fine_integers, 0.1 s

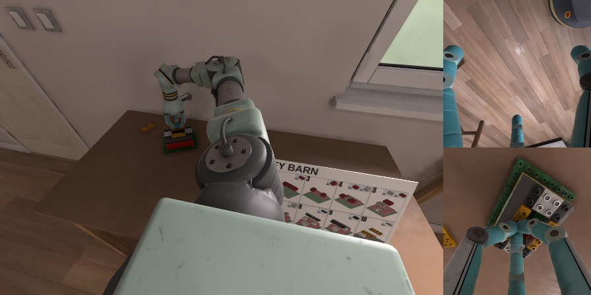R 381 -673 848, 1 0 -100, -42 91 -1, 0, tips 0 -7 146, 8 3 146, -8 3 146. L 49 610 1084, 0 0 -100, 0 -100 0, 142, tips 0 82 147, 71 -41 147, -71 -41 147. Base. Head -78 47. Camera 38 -74 1403, 14 -67 -73, -98 -21 0
38069,-67338,84814,-6784,30606,-60,0,0,-734,14580,760,268,14564,-756,302,14572,4933,60994,108373,31382,-28,-10,14210,0,8201,14657,7110,-4103,14653,-7108,-4104,14653,0,0,0,-13572,8242

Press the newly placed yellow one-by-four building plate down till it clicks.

38063,-67377,83667,-6848,30663,-55,0,0,-540,14483,-245,223,14262,102,156,14271,5059,60870,108456,31393,-28,-27,14210,0,8202,14656,7111,-4104,14652,-7110,-4105,14652,-13,8,1,-13569,8242
